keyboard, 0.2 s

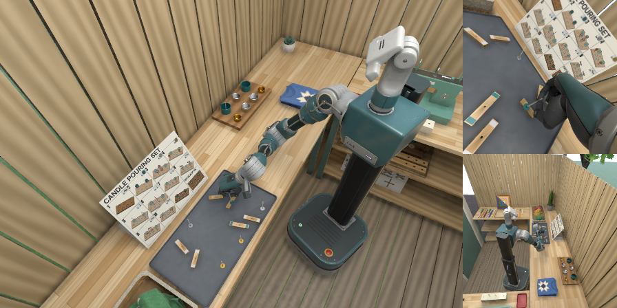R -78 1090 609, 1 100 -1, -99 1 11, 0, tips 17 37 106, 19 52 108, 7 43 72, -10 41 64, -22 39 57. Base. Camera 1187, -5 79 61, 100 6 0

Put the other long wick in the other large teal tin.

> a1 w1 B 0 1 0.0
